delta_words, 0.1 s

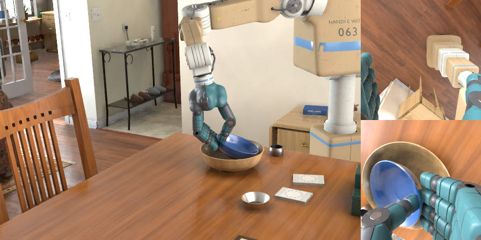R 96 546 1578, 20 98 -3, -97 20 11, 0, tips 0 -13 179, 43 9 183, 14 9 183, -14 9 183, -43 9 183. L 1016 207 1857, 0 100 0, -98 0 -22, 156, tips 0 97 180, 43 -93 183, 14 -93 183, -14 -93 183, -43 -93 183. Camera 641, -1 29 96, 100 4 0

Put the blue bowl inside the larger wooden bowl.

R left 5 down 15 tipright 1t500515492i500493497m500493497r500493497l500493497 L left 2 up 1 tipaway 0
